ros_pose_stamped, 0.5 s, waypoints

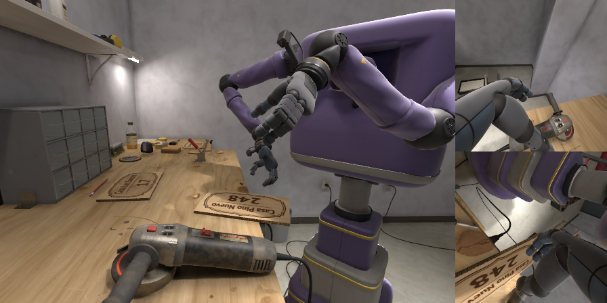R 270 -248 68, 91 14 -39, -34 78 -52, 40, tips 17 12 105, 26 68 107, 7 68 107. L 574 -49 299, 38 -62 -68, -68 -69 25, 83, tips 17 11 104, 26 -92 107, 7 -92 107. Camera 906 175 339, -72 -66 -23, -68 74 1
right_pose: {position: {x: 0.2703, y: -0.2478, z: 0.0676}, orientation: {x: -0.305, y: 0.775, z: -0.124, w: 0.540}}
right_gripper: {position: 0.0397}
right_thumb: {thumb_x: 0.0168, thumb_y: 0.0125, thumb_z: 0.1054}
right_index: {index_x: 0.0263, index_y: 0.0678, index_z: 0.1067}
right_middle: {middle_x: 0.0072, middle_y: 0.0678, middle_z: 0.1067}
left_pose: {position: {x: 0.5741, y: -0.0491, z: 0.2993}, orientation: {x: 0.865, y: -0.305, z: 0.309, w: 0.252}}
left_gripper: {position: 0.0826}
left_thumb: {thumb_x: 0.0171, thumb_y: 0.0114, thumb_z: 0.1040}
left_index: {index_x: 0.0263, index_y: -0.0919, index_z: 0.1068}
left_middle: {middle_x: 0.0072, middle_y: -0.0919, middle_z: 0.1068}

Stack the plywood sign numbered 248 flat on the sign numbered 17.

right_pose: {position: {x: 0.2515, y: -0.2415, z: 0.0355}, orientation: {x: -0.503, y: 0.603, z: -0.288, w: 0.549}}
right_gripper: {position: 0.0401}
right_thumb: {thumb_x: 0.0169, thumb_y: 0.0119, thumb_z: 0.1055}
right_index: {index_x: 0.0263, index_y: 0.0673, index_z: 0.1068}
right_middle: {middle_x: 0.0072, middle_y: 0.0673, middle_z: 0.1068}
left_pose: {position: {x: 0.5743, y: -0.0492, z: 0.2994}, orientation: {x: 0.865, y: -0.305, z: 0.309, w: 0.252}}
left_thumb: {thumb_x: 0.0167, thumb_y: 0.0121, thumb_z: 0.1040}
left_index: {index_x: 0.0263, index_y: -0.0924, index_z: 0.1066}
left_middle: {middle_x: 0.0072, middle_y: -0.0917, middle_z: 0.1069}
